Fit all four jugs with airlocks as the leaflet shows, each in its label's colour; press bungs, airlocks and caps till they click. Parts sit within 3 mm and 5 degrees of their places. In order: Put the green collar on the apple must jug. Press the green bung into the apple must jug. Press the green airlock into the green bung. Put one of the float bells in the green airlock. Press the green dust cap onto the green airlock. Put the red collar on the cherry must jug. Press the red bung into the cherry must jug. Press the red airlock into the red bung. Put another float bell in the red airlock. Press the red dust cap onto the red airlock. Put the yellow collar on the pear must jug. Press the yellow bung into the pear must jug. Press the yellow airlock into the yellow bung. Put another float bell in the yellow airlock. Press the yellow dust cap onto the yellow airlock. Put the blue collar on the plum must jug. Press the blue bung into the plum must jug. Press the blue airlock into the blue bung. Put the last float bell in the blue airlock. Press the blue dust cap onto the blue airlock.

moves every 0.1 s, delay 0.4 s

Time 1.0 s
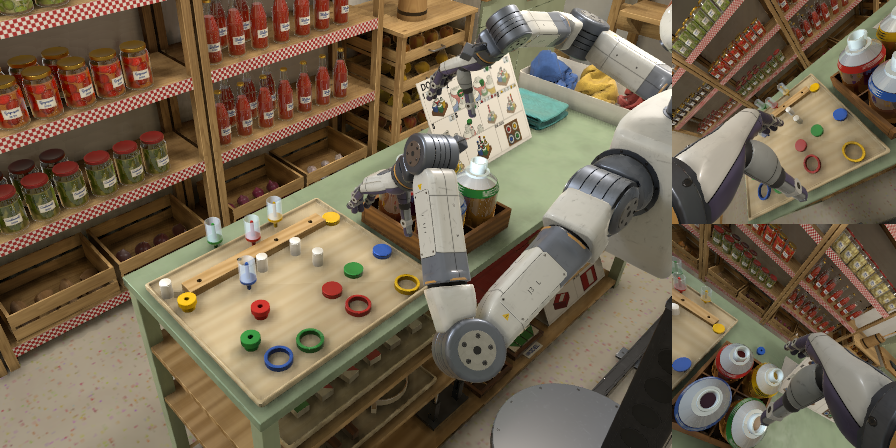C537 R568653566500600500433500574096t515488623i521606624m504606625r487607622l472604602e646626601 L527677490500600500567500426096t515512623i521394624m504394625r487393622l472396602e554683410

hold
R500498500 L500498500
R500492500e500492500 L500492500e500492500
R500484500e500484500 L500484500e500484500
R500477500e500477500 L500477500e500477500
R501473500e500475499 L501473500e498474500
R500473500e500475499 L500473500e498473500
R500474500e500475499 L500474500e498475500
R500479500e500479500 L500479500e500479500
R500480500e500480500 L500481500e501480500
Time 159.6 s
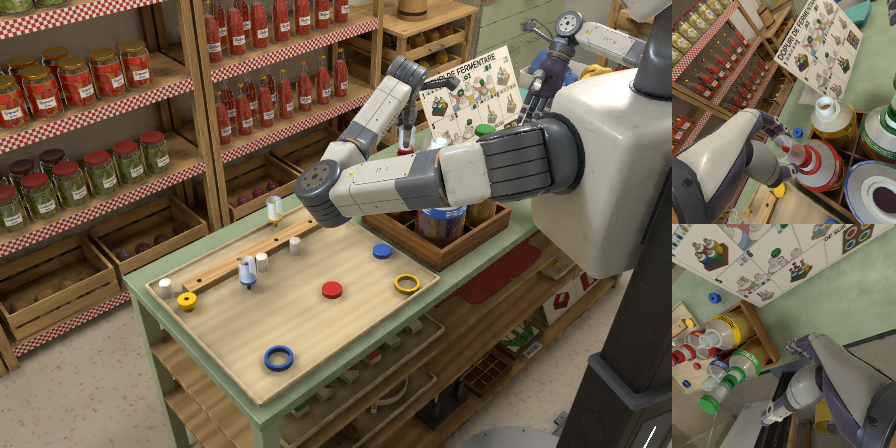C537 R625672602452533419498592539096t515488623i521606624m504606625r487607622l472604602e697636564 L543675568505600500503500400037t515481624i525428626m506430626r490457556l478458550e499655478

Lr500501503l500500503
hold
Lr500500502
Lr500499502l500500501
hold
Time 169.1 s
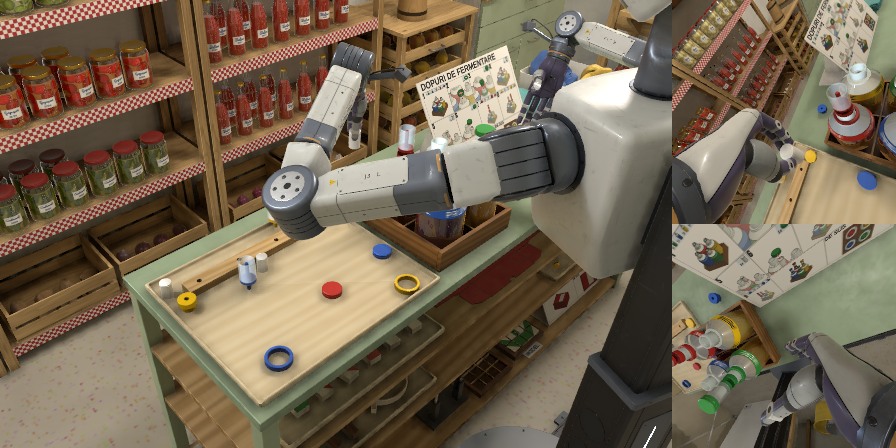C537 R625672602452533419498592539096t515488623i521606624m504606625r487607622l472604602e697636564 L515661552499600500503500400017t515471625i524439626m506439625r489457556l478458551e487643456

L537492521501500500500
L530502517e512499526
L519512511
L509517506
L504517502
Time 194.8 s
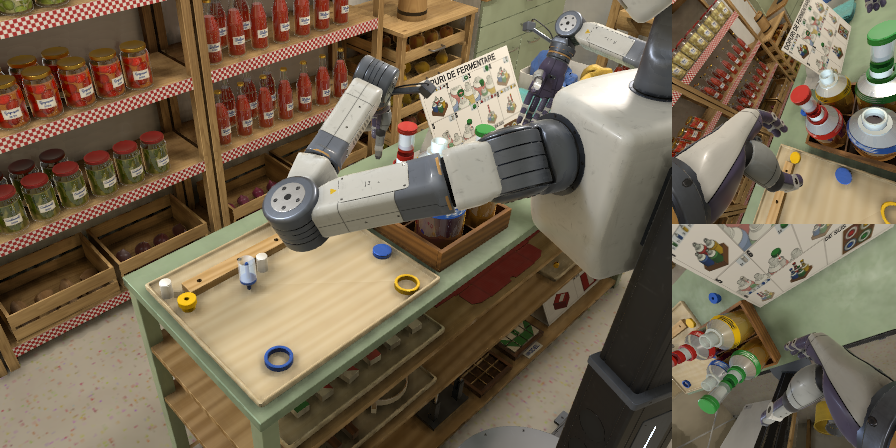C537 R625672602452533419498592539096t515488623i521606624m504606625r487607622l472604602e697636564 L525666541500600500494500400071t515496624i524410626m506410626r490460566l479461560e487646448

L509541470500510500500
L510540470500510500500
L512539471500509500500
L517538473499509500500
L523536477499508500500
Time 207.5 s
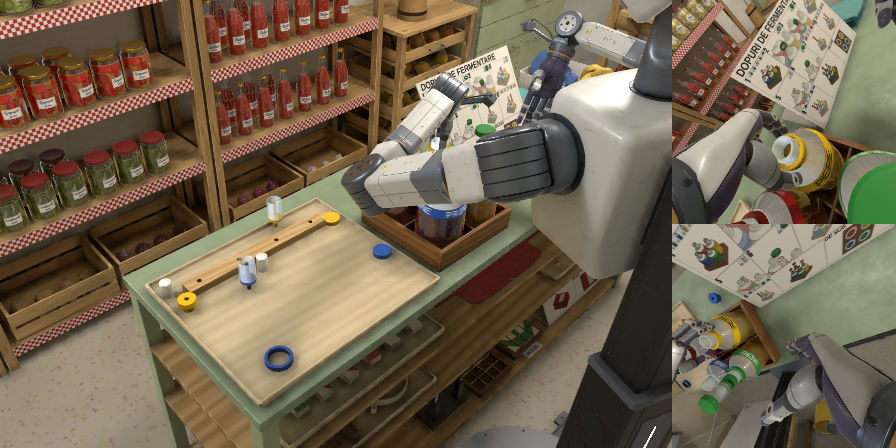C537 R625672602452533419498592539096t515488623i521606624m504606625r487607622l472604602e697636564 L568693588500600500503500400065t515493624i523413626m507413626r490459560l478460555e521663498

Lr500500501
L500497500r500501501
L500491501t500499500l501500501
L500482501r500501501
L500474501l501501501
L500465501e496482510
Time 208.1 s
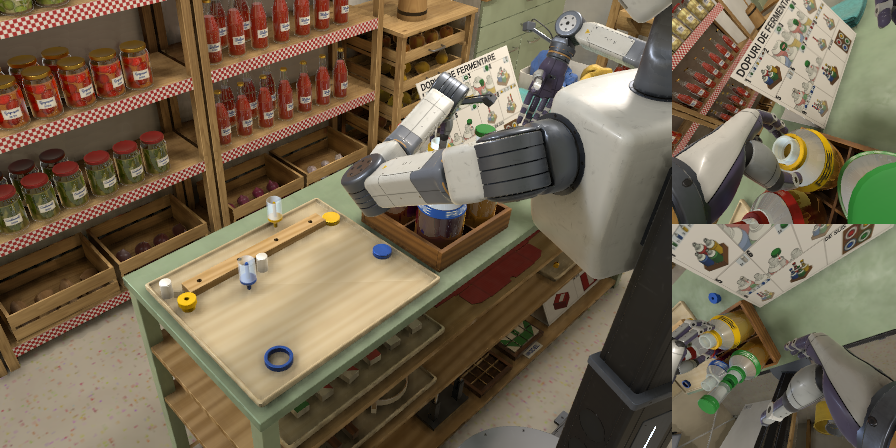C537 R625672602452533419498592539096t515488623i521606624m504606625r487607622l472604602e697636564 L568693588500600500503500400065t515493624i524414626m507413626r490459565l478460558e521663498

L500458500
L499454499
L499453498
L495458492
L489468483
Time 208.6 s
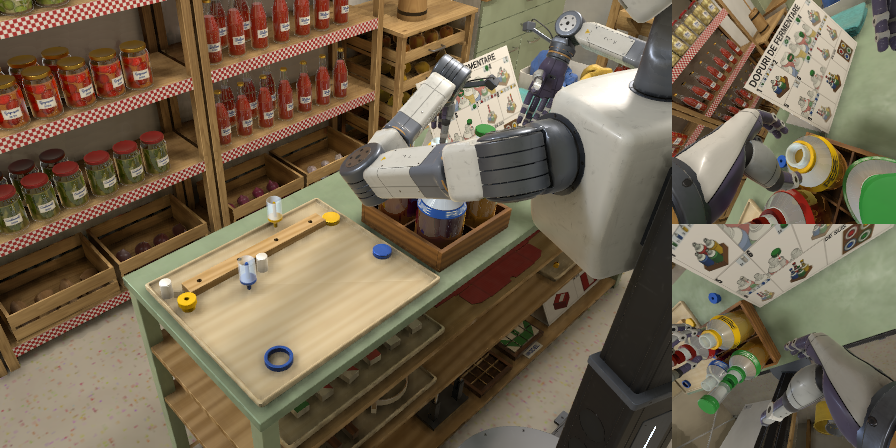C537 R625672602452533419498592539096t515488623i521606624m504606625r487607622l472604602e697636564 L568681589500600501503501400064t515493624i524414626m507413626r490460566l479461560e520659500

L482478473
L476485466499500501500
L472490462
L471493462499499500500
L470497463499498500500e473499465
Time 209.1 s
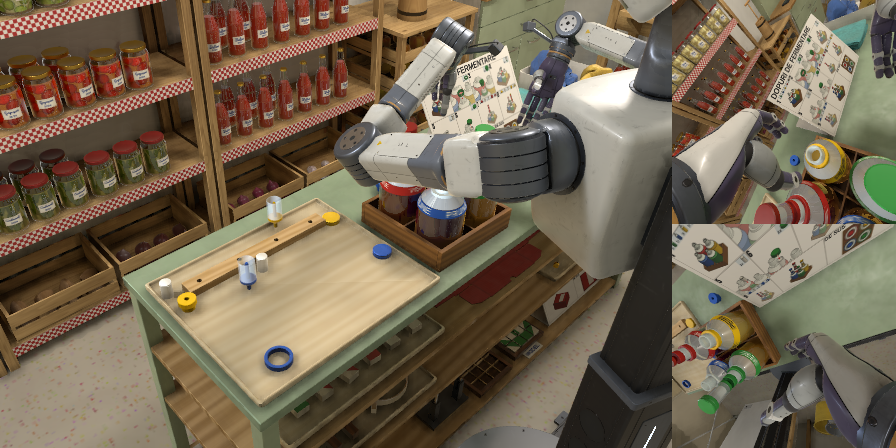C537 R625672602452533419498592539096t515488623i521606624m504606625r487607622l472604602e697636564 L565661584500600501503501400064t515493624i524414626m507413626r490460566l479461560e517650504

L467501466499497500500
L464504468499496500500
L462507469499495500500
L461507469500495500500
L461507469500495500500
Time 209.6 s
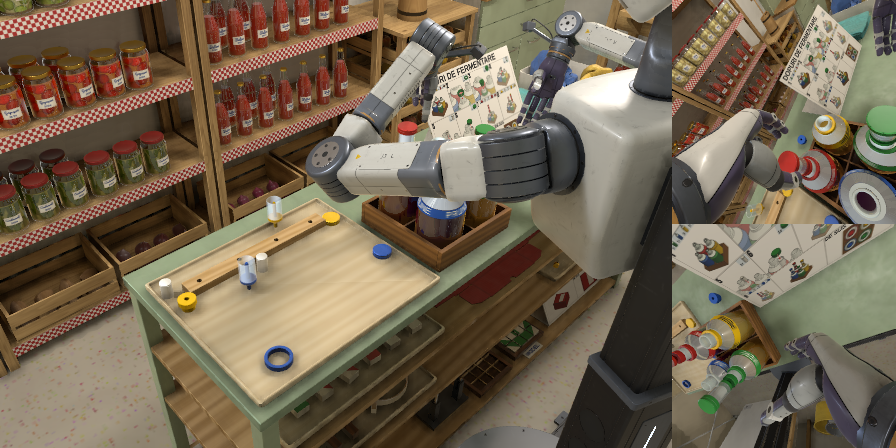C537 R625672602452533419498592539096t515488623i521606624m504606625r487607622l472604602e697636564 L550657566499600500505500400064t515493624i524414626m507413626r490460566l479461560e504649490

L461507469500494500500
L460508470500494500500
L461508471499495500500
L461508471499494500500
L461509472500493500500
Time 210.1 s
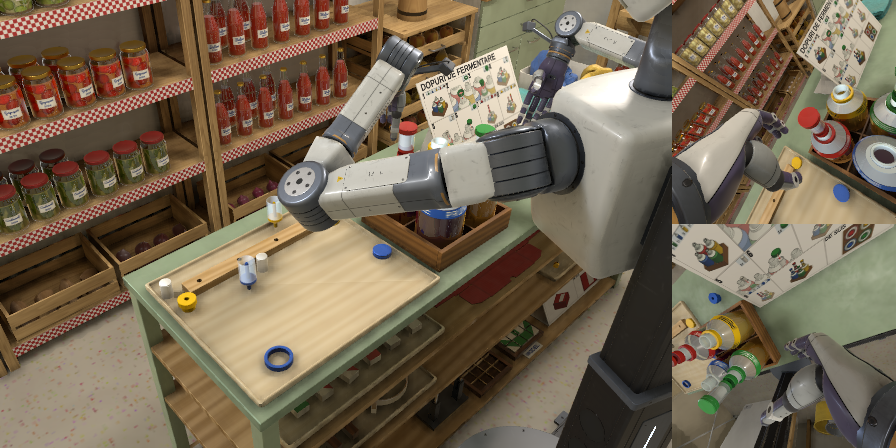C537 R625672602452533419498592539096t515488623i521606624m504606625r487607622l472604602e697636564 L531660551500600500514500401064t515493624i524414626m507413626r490460566l479461560e492649468

L461511475500493500500
L461513476500493500500
L462514477500492500500
L461516477500491500500
L461516478500491500500
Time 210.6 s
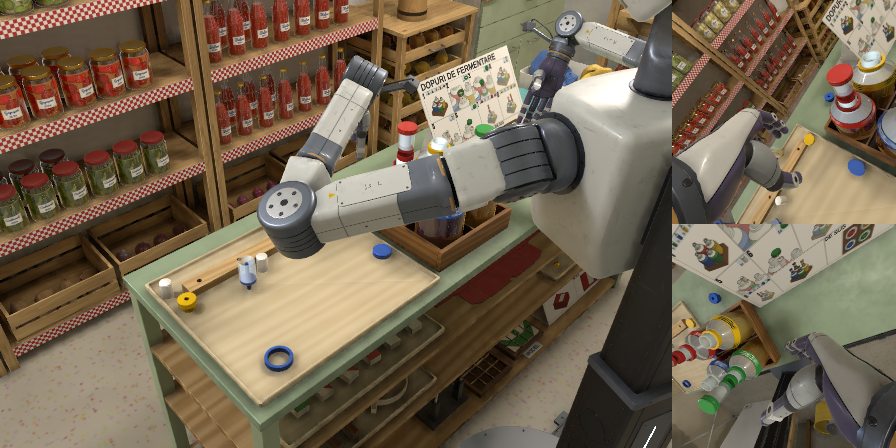C537 R625672602452533419498592539096t515488623i521606624m504606625r487607622l472604602e697636564 L511664536500600500524500403064t515493624i524414626m507413626r490460566l479461560e486643442

L460516477500491500500
L459515476500491500500
L460515477500491500500
L459515477500491501500
L460516478500492500500e505478490
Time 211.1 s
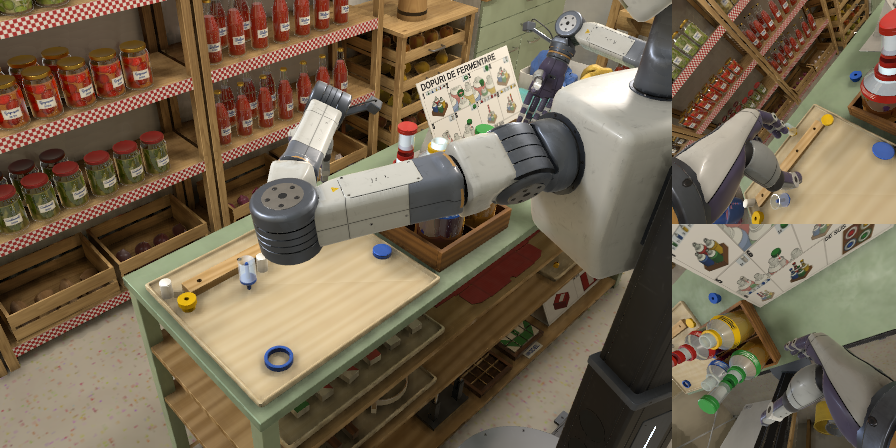C537 R625672602452533419498592539096t515488623i521606624m504606625r487607622l472604602e697636564 L491672525500600500538500407064t515493624i524414626m507413626r490460566l479461560e486628422

L459517478500492500500
L459518477500491500500
L460518475500491501500
L461517475500491500500
L460516475500491500500
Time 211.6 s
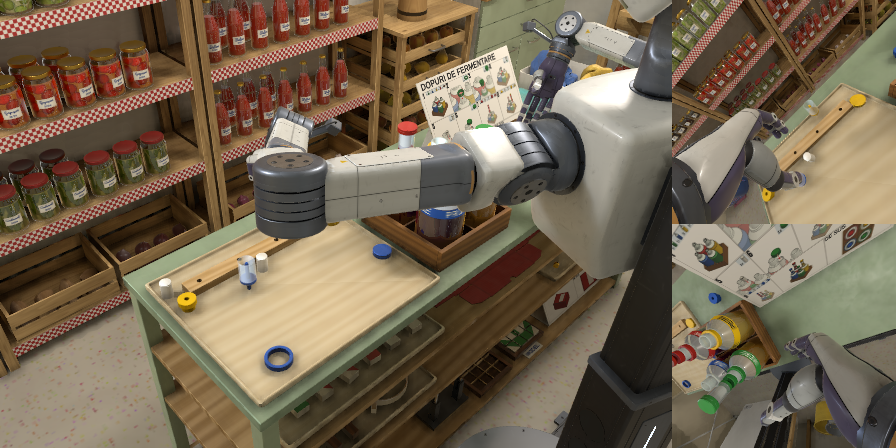C537 R625672602452533419498592539096t515488623i521606624m504606625r487607622l472604602e697636564 L470680514500600500551500414064t515493624i524414626m507413626r490460566l479461560e488611413

L459517476500491500500
L458516477500492501500
L459517478500492501500
L460517479499492500500
L462521480499493500500
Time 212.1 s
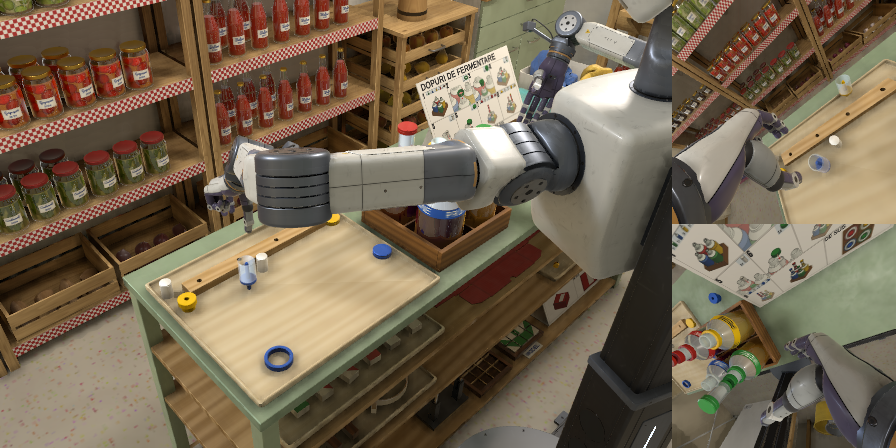C537 R625672602452533419498592539096t515488623i521606624m504606625r487607622l472604602e697636564 L450688503500600500564500423064t515493624i524414626m507413626r490460566l479461560e489607412

L464526481
L471532484500498501500
L478538488
L487540493
L494537497
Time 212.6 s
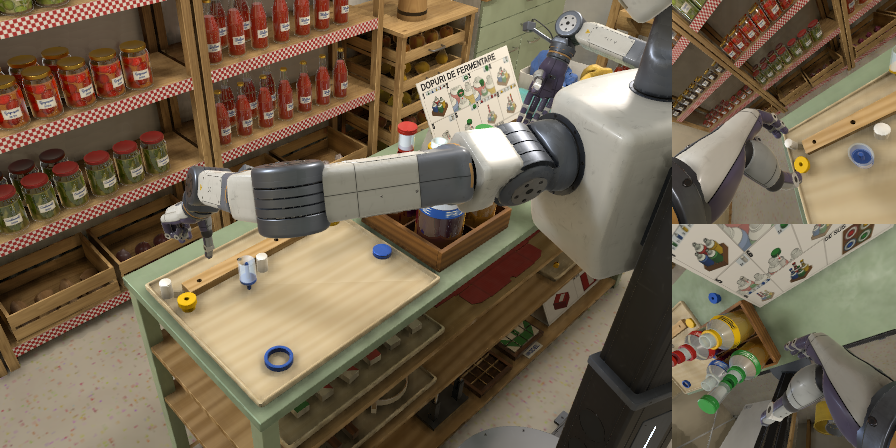C537 R625672602452533419498592539096t515488623i521606624m504606625r487607622l472604602e697636564 L429698492500600499573499432064t515493624i524414626m507413626r490460566l479461560e488612413

L498530500
L499522500
L499514500
hold
hold
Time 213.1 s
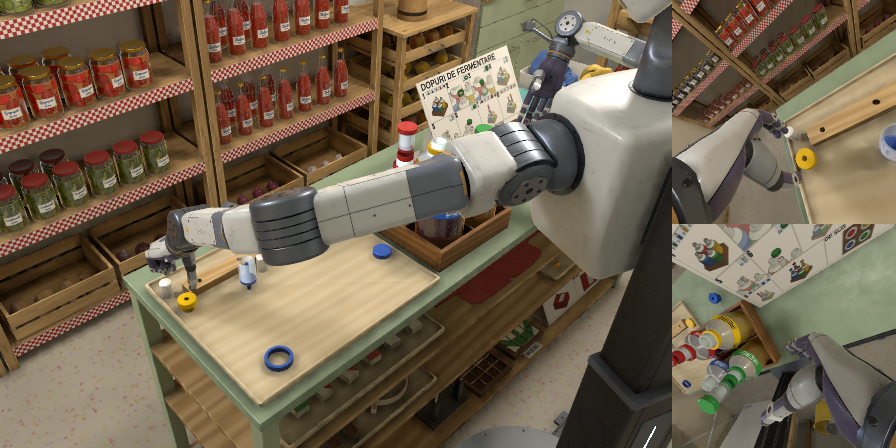C537 R625672602452534419499592539096t515488623i521606624m504606625r487607622l472604602e697636564 L421716488500600499574500433064t515493624i524414626m507413626r490460566l479461560e487627418

hold
hold
hold
L501503500t500495500i500504500m500505500
L501506500
L502510499
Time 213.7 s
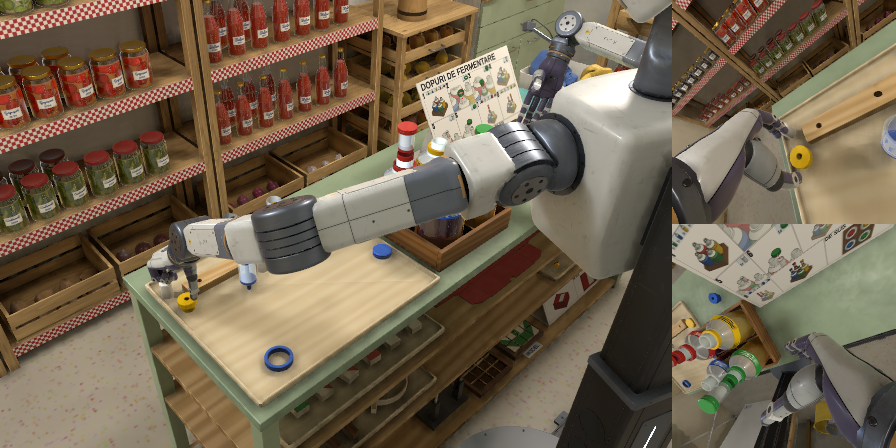C537 R625672602452533419498592539096t515488623i521606624m504606625r487607622l472604602e697636564 L421721488500600499574500433064t515493624i524414626m507413626r490460566l479461560e487632419

L501512500t500498500i500501500m500502499
L501514500t500492500i500504500m500504499r500499498l500500498
L500513501t500498500i500501500m500502500r500499500l500500499
L500512500t500501500m500499500l500500501
L500511500m500498500r500500501l500500501
L500508499
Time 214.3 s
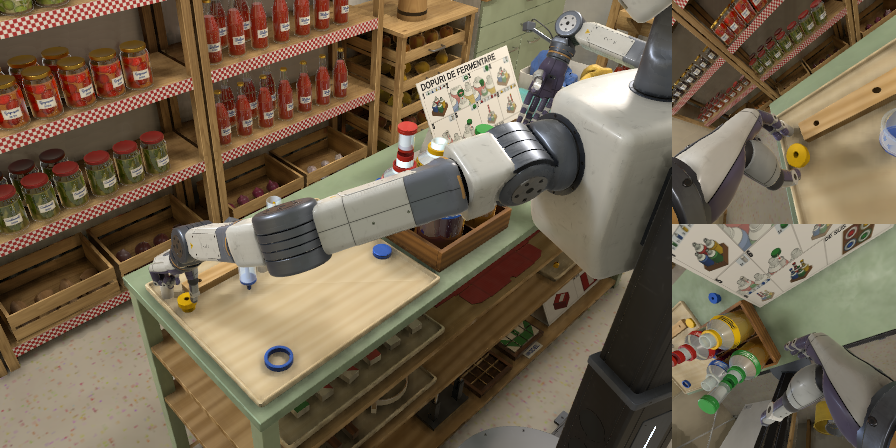C537 R625672602452533419498592539096t515488623i521606624m504606625r487607622l472604602e697636564 L421724488500600499574500433055t515488624i524418626m507418626r490460566l479461560e487634420

L501505500
L500503500
hold
hold
hold
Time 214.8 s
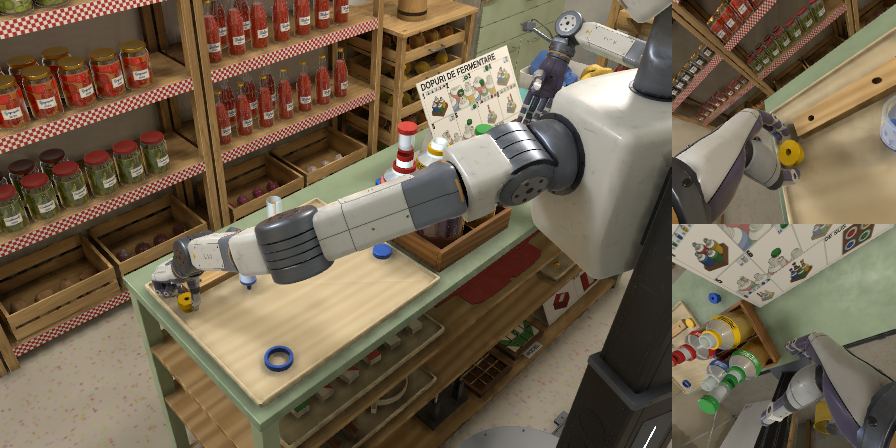C537 R625672602452533419498592539096t515488623i521606624m504606625r487607622l472604602e697636564 L421730488500600499574500433054t515487624i524419626m507419625r490459566l479461560e488638421

Lt500495500i500505500m500505500
hold
Lt500495500i500505500
Lt500496500i500506500m500505500
Lt500496500i500506500m500505500
Lt500496500i500506500
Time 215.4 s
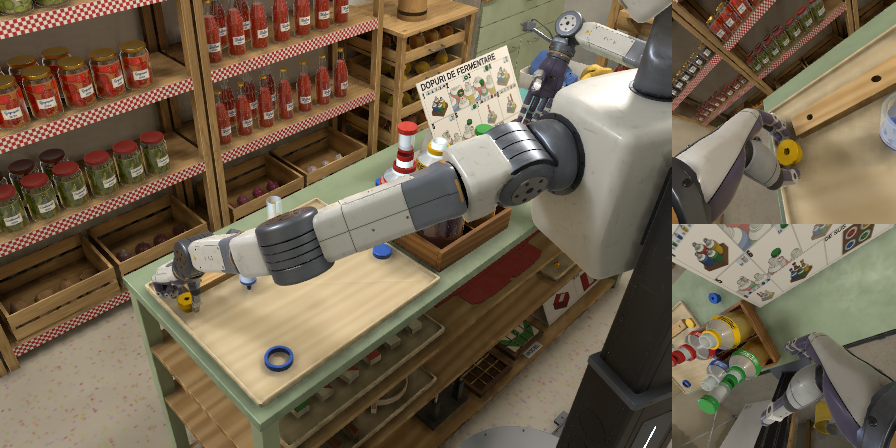C537 R625672602452533419498592539096t515488623i521606624m504606625r487607622l472604602e697636564 L421731488500600499574500433050t515486624i524421626m507421625r490459566l479461560e488639422

Lt500496500i500506500m500505500
Lt500501500i500502500m500505501
Lm500505500
Lt500492499i499506499m500502499
Lt502474493i499514496m499508496r500500498l500500498
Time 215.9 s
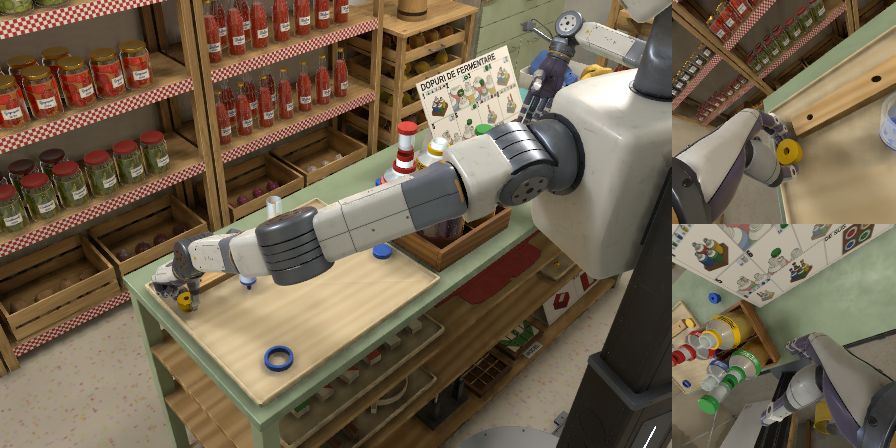C537 R625672602452533419498592539096t515488623i521606624m504606625r487607622l472604602e697636564 L421731488500600499574500433037t515481625i524429626m507428625r490459566l479461560e488639422

Lt503466490i498517495m499511495r500500497l501500497
Lm499512495
Li497517495m500513495r500500497l501499497
Lr500500497
L500499500l500500498
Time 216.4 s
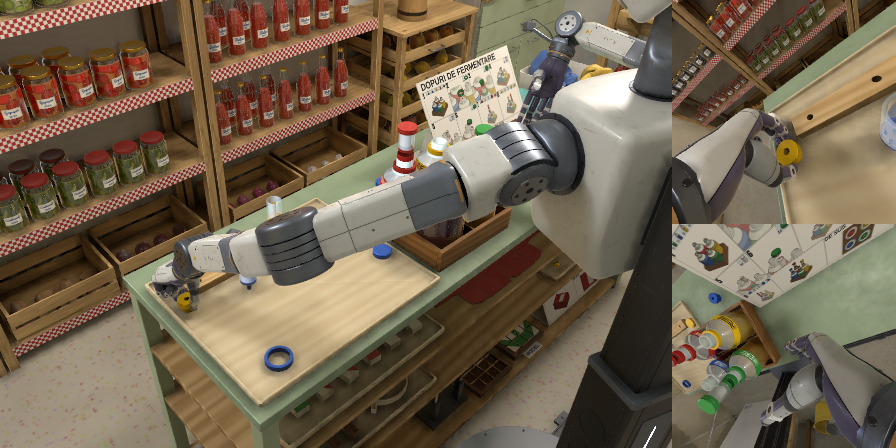C537 R625672602452533419498592539096t515488623i521606624m504606625r487607622l472604602e697636564 L421731488499600499574500433033t515479624i524431626m506431625r490459565l479461559e488639422

L500493500r500500497l500500498
L500486501
L500477501r500499497l500499498
L500469501
L500459500
L501453500r500499498l500499498
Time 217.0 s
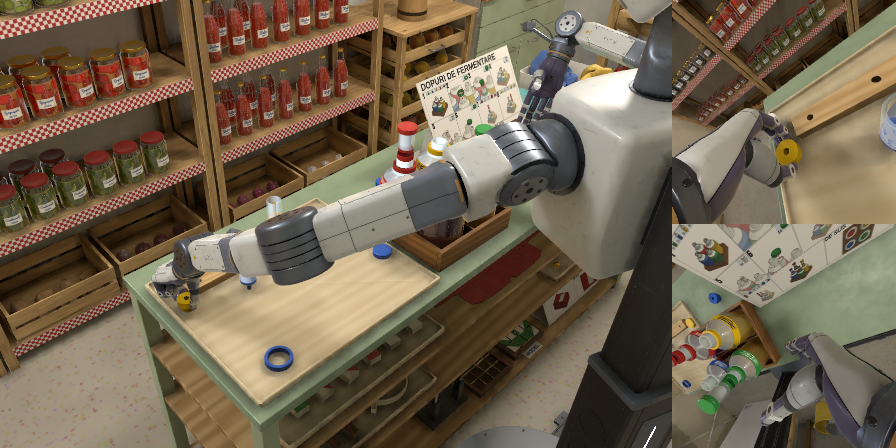C537 R625672602452533419498592539096t515488623i521606624m504606625r487607622l472604602e697636564 L421730488500600499574500433032t515479624i524431626m506431625r490460560l479460555e488638421

L501450500t503467489i498518494m499514495
L504453501500501499500
L513459507500503499500r499499499
L524468514500505499500
L534475519500507500500t504470490i497517495m500513495
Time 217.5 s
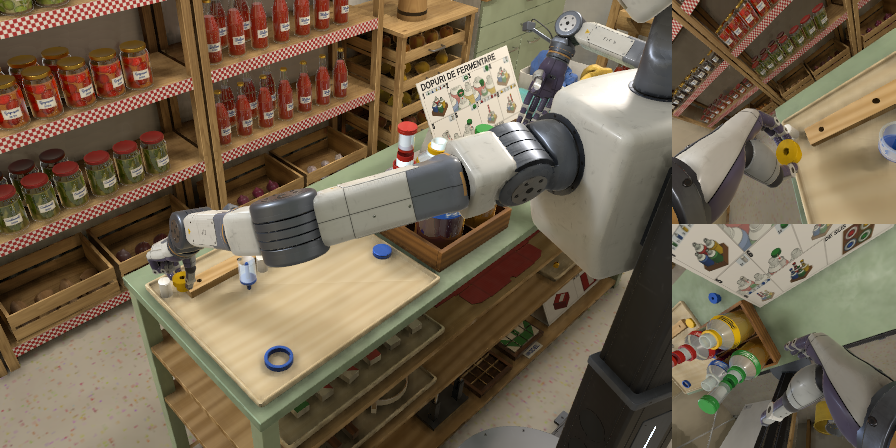C537 R625672602452533419498592539096t515488623i521606624m504606625r487607622l472604602e697636564 L421713488499600499574500433032t515479624i524431626m506431625r490459557l479459552e487625417

L539479521500507500500
L541482522500508500500r500499500
L541484523500508499500t505466488i498519494m500515494
L542484522500508499500t505462486i497521493m500517493
L543483521500508499500t505459483i497523492m500519492
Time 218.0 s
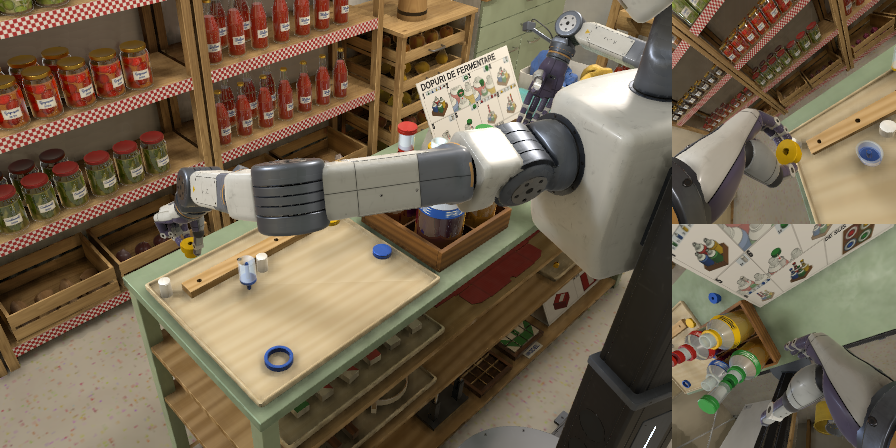C537 R625672602452533419498592539096t515488623i521606624m504606625r487607622l472604602e697636564 L430694493499600499570500428032t514478624i524432625m506431625r490458556l478459551e488610413

L543484521501508500500
L544484523501509500500
L543483524500508499500
L542482523500508499500
L542482523500508499500
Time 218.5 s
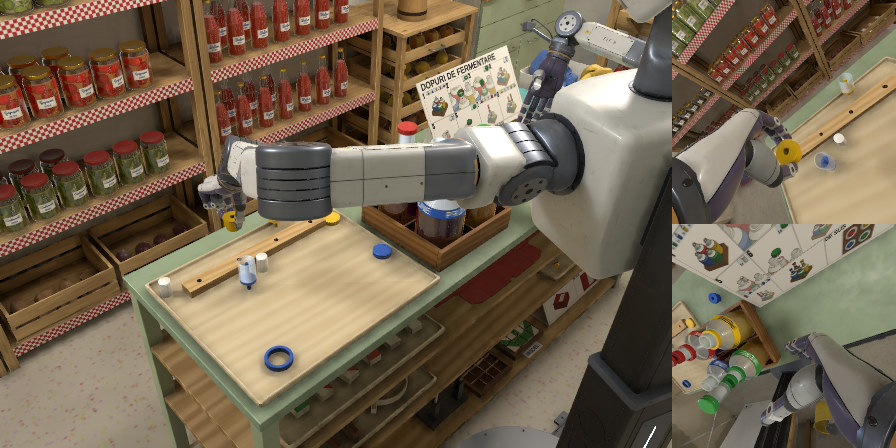C537 R625672602452533419498592539096t515488623i521606624m504606625r487607622l472604602e697636564 L451685503499600499559500420032t515478624i524431626m506431625r490457556l478459551e490604412

L542482522500508500500
L541482522500508500500
L540482523500509500500t505462485i496522492m499518493
L541483523500509499500t505461485
L542484523500508499500t505462485e494548527
